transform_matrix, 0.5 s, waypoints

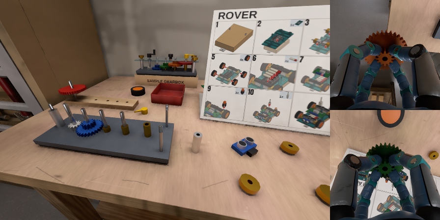R 266 -420 135, 0 -1 -100, 69 73 -1, 19, tips 0 -16 122, 16 0 122, 0 16 123, -16 0 123. L 416 388 154, 0 0 -100, 60 -80 0, 19, tips 0 16 123, 16 0 123, 0 -16 123, -16 0 123. Base. Head -5 31. Camera 167 -8 198, 85 -8 -52, -9 -100 0
right matrix: -0.725 0.689 -0.003 0.266 0.689 0.725 -0.008 -0.420 -0.003 -0.007 -1.000 0.135; gripper: 0.019; thumb: 0.000 -0.016 0.122; index: 0.016 0.000 0.122; middle: 0.000 0.016 0.123; ring: -0.016 0.000 0.123
left matrix: 0.796 0.605 0.001 0.416 0.605 -0.796 0.003 0.388 0.002 -0.002 -1.000 0.154; gripper: 0.019; thumb: 0.000 0.016 0.123; index: 0.016 0.000 0.123; middle: 0.000 -0.016 0.123; ring: -0.016 0.000 0.123
base: 0.000 0.000 0.000
head: -0.089 0.542

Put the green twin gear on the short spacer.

right matrix: -0.951 0.310 0.003 0.331 0.310 0.951 -0.003 -0.231 -0.004 -0.002 -1.000 0.146; gripper: 0.004; thumb: 0.000 0.000 0.113; index: -0.006 0.000 0.109; middle: -0.002 -0.008 0.109; ring: 0.009 0.000 0.108
left matrix: 0.796 0.605 0.000 0.416 0.605 -0.796 0.003 0.388 0.002 -0.002 -1.000 0.154; gripper: 0.005; thumb: 0.001 0.006 0.118; index: 0.000 -0.002 0.115; middle: 0.006 0.003 0.113; ring: -0.001 -0.005 0.116
head: -0.086 0.542
